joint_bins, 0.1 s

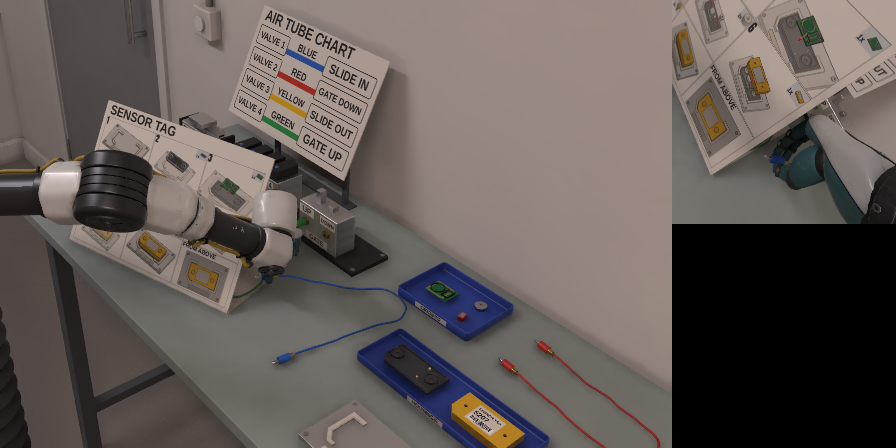R joints -43 115 76 -3 37 92, 493 -476 925, -2 2 -100, 83 55 0, 8, tips 15 33 124, 24 55 125, 6 57 125, -10 43 56, -22 42 51. Torso joints 305. Base. Camera -486 -1289 1858, 69 47 -54, 58 -81 4

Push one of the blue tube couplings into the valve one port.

131 126 133 121 126 132 0 128 128 128 128 128 128 128 128 128 128 128 128 128 128 128 128 131 124 127
